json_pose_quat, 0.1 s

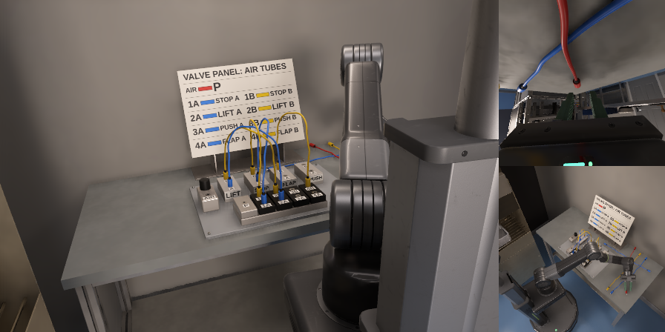R 572 -424 42, -47 -64 -61, 81 -59 0, 30. Base. Camera -451 244 523, 92 -9 -38, -13 -99 -7
{"arm": {"position": [0.572, -0.424, 0.042], "rotation": [0.200, 0.800, 0.405, -0.396], "gripper": 0.030}, "base": [0.000, 0.000, 0.000]}

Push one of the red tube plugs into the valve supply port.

{"arm": {"position": [0.566, -0.419, 0.033], "rotation": [0.199, 0.801, 0.396, -0.402]}}
